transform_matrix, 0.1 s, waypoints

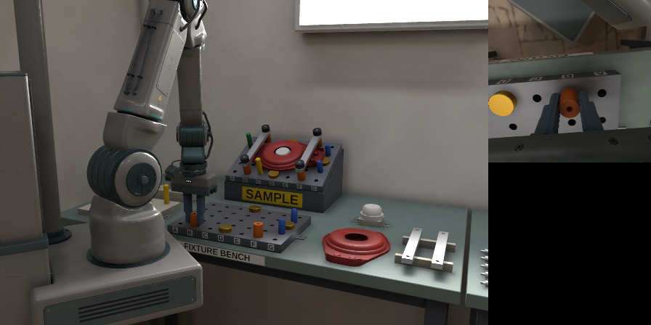R 278 204 42, 0 0 -100, -62 79 0, 23. Base. Camera -140 -925 455, 44 87 -22, 89 -45 0
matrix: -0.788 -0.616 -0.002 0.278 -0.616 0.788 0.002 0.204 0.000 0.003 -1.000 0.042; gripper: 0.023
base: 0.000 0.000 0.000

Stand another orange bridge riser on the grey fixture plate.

matrix: -0.788 -0.616 0.002 0.278 -0.616 0.788 -0.007 0.205 0.002 -0.007 -1.000 0.042; gripper: 0.035
base: 0.000 0.000 -0.001
